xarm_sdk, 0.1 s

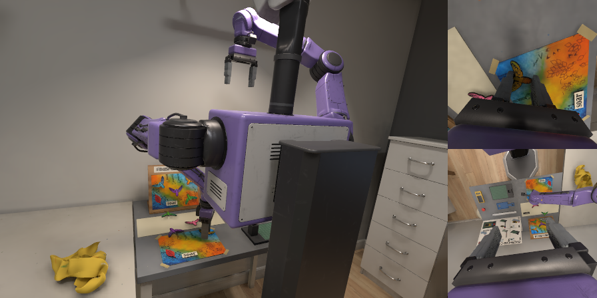R 354 -48 643, 0 0 -100, 0 100 0, 94. L 373 40 15, 0 0 -100, -83 55 0, 38. Base. Camera -390 379 560, 87 -45 -21, -44 -89 8
right.set_servo_cartesian([353.6, -47.6, 643.1, 180.0, 0.1, -180.0])
right.set_gripper_position(850)
left.set_servo_cartesian([372.5, 40.3, 15.5, -179.9, 0.2, -123.5])
left.set_gripper_position(343)
base.move(0.0, 0.0, 0.0)

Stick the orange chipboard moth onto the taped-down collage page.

right.set_servo_cartesian([355.3, -47.8, 642.7, 180.0, 0.0, -180.0])
left.set_servo_cartesian([372.6, 40.3, 12.9, -180.0, 0.2, -123.4])
left.set_gripper_position(262)
